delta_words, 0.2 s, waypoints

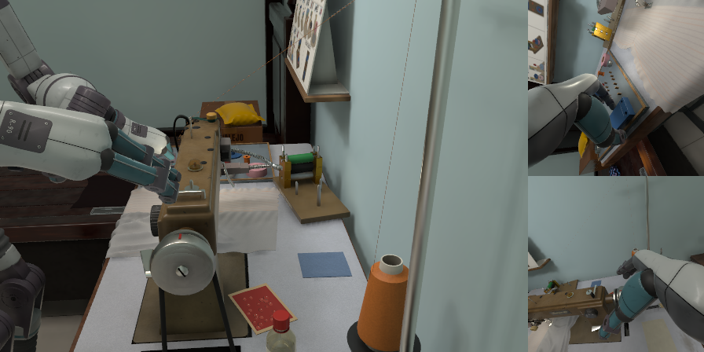R -185 241 537, 14 71 69, 98 0 -20, 119, tips 21 -14 152, 30 130 154, 6 130 155. L -298 520 1225, -1 83 56, -100 2 -4, 34, tips 21 -21 153, 21 -95 155, 9 -55 93. Base. Camera 547, -1 41 91, 100 2 0

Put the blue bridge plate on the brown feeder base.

R right 0t500500500i500500500m500500500 L right 0 tipaway 0 close 4t500497501i500503500m500500500 B500500500
